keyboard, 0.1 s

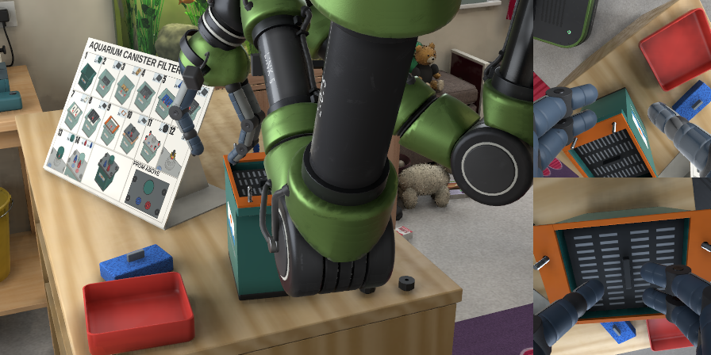R 17 435 1141, 0 100 0, 16 0 -99, 30, tips 0 -23 146, 12 23 147, -12 23 147. L -70 376 957, -1 100 0, -93 0 36, 40, tips 0 30 146, 12 -28 146, -12 -28 147. Base. Camera 672, -1 40 92, 100 2 0

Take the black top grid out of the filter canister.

R> x10 index 0 1 -1 middle 0 2 0
